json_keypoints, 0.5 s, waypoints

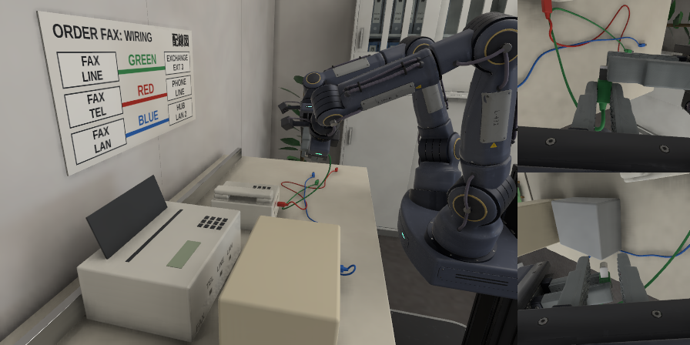R 480 105 229, -1 71 -71, 1 -71 -71, 28. L 449 117 224, 15 -70 -70, 1 -71 71, 13. Base. Camera 373 1021 492, 24 -91 -34, -97 -26 2
{"right": {"points": [481.4, 19.9, 313.9, 479.5, 121.4, 245.7, 480.0, 87.6, 212.0]}, "left": {"points": [430.8, 200.6, 307.9, 448.9, 105.2, 235.5, 448.5, 128.4, 212.3]}, "base": [0.0, 0.0, 0.000]}

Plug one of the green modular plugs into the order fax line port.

{"right": {"points": [493.6, 2.2, 332.1, 491.7, 103.8, 264.0, 492.3, 70.1, 230.2]}, "left": {"points": [489.2, 321.5, 294.5, 506.5, 283.7, 181.5, 506.2, 303.1, 176.7]}, "base": [-0.1, 0.0, 0.000]}
